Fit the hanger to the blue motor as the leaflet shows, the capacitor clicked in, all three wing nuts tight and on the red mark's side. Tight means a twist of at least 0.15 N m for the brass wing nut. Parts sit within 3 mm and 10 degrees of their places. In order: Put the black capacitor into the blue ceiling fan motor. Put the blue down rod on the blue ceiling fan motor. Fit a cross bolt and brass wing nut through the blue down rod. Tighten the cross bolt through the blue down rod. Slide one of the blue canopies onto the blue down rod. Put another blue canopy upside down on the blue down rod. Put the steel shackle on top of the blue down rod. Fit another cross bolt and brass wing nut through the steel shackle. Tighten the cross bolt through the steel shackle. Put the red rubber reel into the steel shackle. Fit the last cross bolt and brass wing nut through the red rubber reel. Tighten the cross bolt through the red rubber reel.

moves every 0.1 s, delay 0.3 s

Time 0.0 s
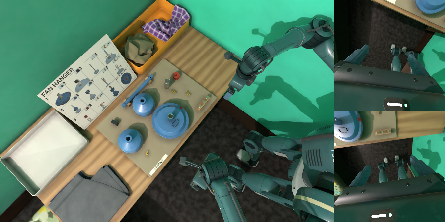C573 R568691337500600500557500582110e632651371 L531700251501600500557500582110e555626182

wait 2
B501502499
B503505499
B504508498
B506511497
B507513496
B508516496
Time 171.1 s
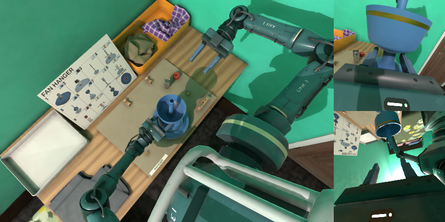C573 R527663344436542436571500429059e612622327 L502720313570491571571499429060e440675224

L473497472e480495472
L473490471
L474477470
L479465473
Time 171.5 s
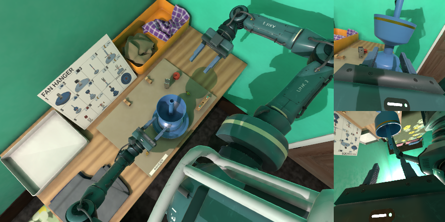C573 R527663344436542436571500429059e612622327 L493720304570491571571499429060e432672216

L485457478
L491457484e484467478
L494462488e488470482
L497472492e493479488
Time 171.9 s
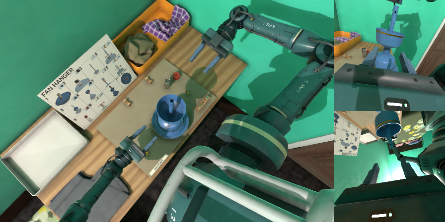C573 R527663344436542436571500429059e612622327 L481709291570492571571499430060e422664202

L498481495e496487492
L498489497
L498495498
hold
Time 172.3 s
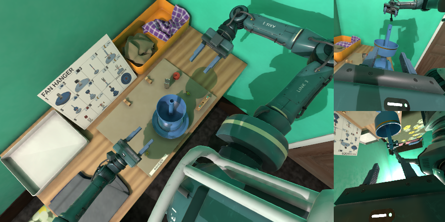C573 R527663344436542436571500429059e612622327 L479696286570492571571499429060e416652194

hold
hold
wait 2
L501500500
hold
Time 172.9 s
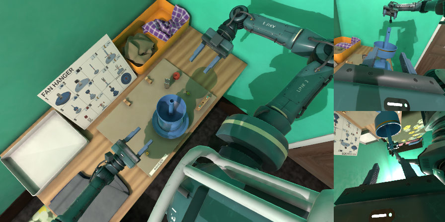C573 R527663344436542436571500429059e612622327 L478693286570491570571499429060e416650193

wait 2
B497499500
B487496500
B473491501
B459486501
B449482502
B443480502
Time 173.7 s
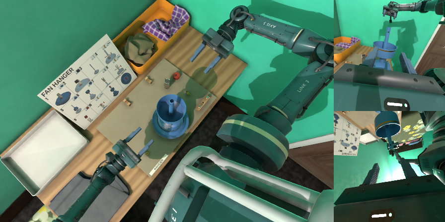C573 R527663344436542436571500429059e614622326 L479693285570491570571499429060e418650192

B441480502
B443481501
B450483501
B459486501
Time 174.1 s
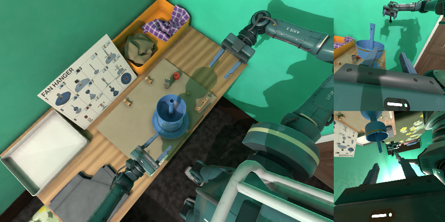C573 R548663338436542435571500430059e633622321 L500693279570491571571499429060e438650186

B472490501
B486495501
hold
L497501501
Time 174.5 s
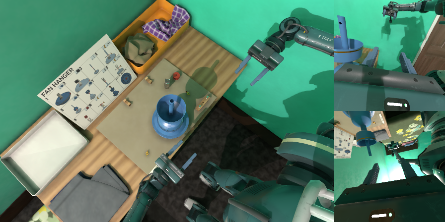C573 R570663331436542435571500430059e655621314 L522692272570491571571500430060e460650179

hold
hold
hold
hold
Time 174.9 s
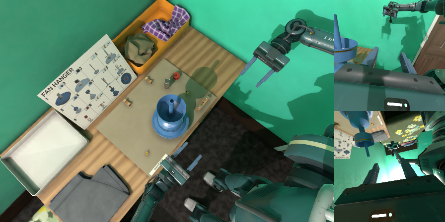C573 R573663330436542435571500430059e658621314 L525693271570491571571499430060e463650177

hold
R496505503500502498500
R490512506499504496500
R481523511499508494500
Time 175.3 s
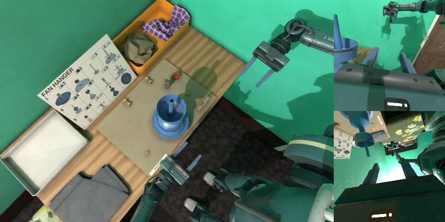C573 R572663330436542435572500430059e658622314 L525693271570491571571499430060e463650178

R473532516498512491500
R468537520498515489500
R467539521498516489503
R467540522497517489500
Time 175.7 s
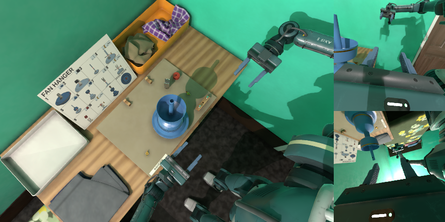C573 R567670333434545440565495424059e656624316 L525693271570491571571499430060e463650178

R467540522497517490494
R466540522497517491500
R465540521497517491495
R465540521497518491500
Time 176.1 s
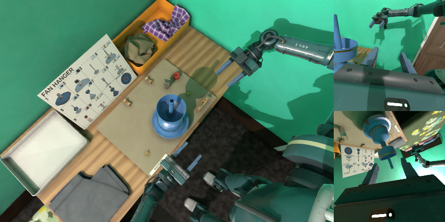C573 R555684341430553451548483414062e649633323 L525693271570491571571499430060e463650178

R466540521497518492500
R466539521497518493500
R466540521496519493500
R465540520496519494500
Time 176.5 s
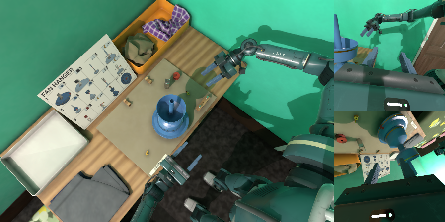C573 R541701350428560465523474406055e639646328 L525693271570491571571499430060e463650177

R466540519497519494500
R465539518497519495500
R465539518497519496500
R465539516497519496500
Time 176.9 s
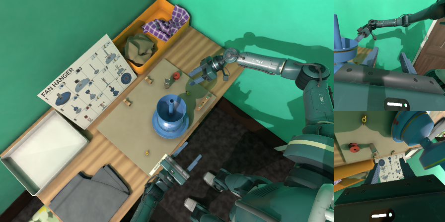C573 R525720359427566482493467406055e627658330 L525693271570491571571499430060e463650177

R467537514497519497500
R479523509494517498500
R492509504490515499500
R500500502482520500500
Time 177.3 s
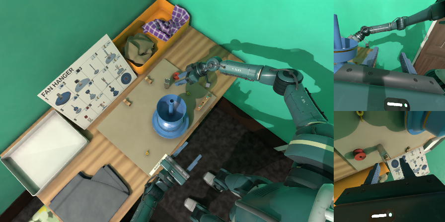C573 R511736366428570498466463413055e610668330 L525693271570491571571499430060e463650177

R501500500473528501500
R500500501467533501500e497492504
R500500500464535502500
R500499501463536502500
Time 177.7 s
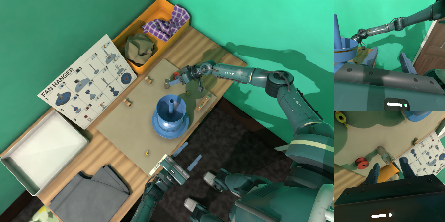C573 R507740367429571504445448435055e603670329 L525693271570491571571499430060e463650178

R501500500463536501500
R500500500464535501500
R500501500464536501500
R500500500464536501500
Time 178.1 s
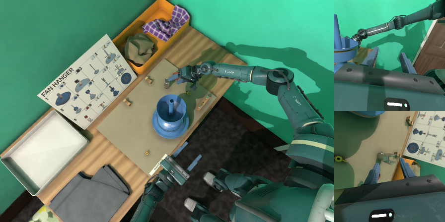C573 R507740368429570504430429501055e603667331 L525693271570491571571499430060e463650178

R500500500463536502500
R500500500463536502500
R500500500465534501500
R500499500470530501500
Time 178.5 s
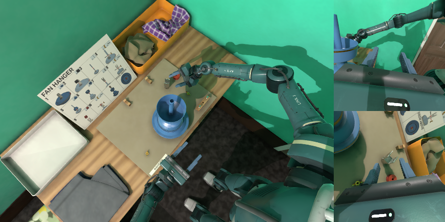C573 R507740368430571504445442561055e602665332 L525693271570491571571499430060e463650178

R500500500476524501500
R500500500483517501500
R500500500490510500500
R500500499495505500500
